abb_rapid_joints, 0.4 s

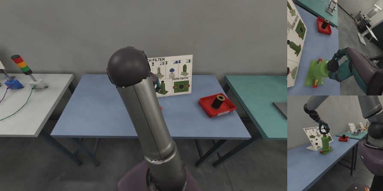R joints -9 33 -28 84 -17 86 124, 475 -177 220, 0 0 -100, -75 -67 0, 47, tips 17 15 125, 25 77 125, 7 77 126, -10 43 56, -22 41 51. Torso joints 716. Base. Camera 13 116 742, 60 -32 -73, -47 -88 0
MoveAbsJ [-8.9,33.0,-28.2,84.2,-16.5,86.0,124.4], vmax, fine, tool0;
g_MoveTo 46.6;
Set_thumb [16.6,15.3,124.5];
Set_index [24.9,76.7,125.5];
Set_middle [6.9,77.1,125.6];
Set_ring [-10.0,43.2,55.8];
Set_little [-21.8,41.5,51.4];
Set_torso [716.3];
Set_base [0.0,0.0,0.0];

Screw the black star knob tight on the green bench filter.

MoveAbsJ [-8.9,32.9,-28.0,84.2,-16.6,85.9,124.1], vmax, fine, tool0;
g_MoveTo 61.6;
Set_thumb [15.0,8.3,124.6];
Set_index [23.7,84.2,125.5];
Set_middle [5.9,84.6,125.6];
Set_ring [-9.9,41.2,61.0];
Set_little [-21.4,39.4,55.5];
Set_base [0.0,0.1,0.0];
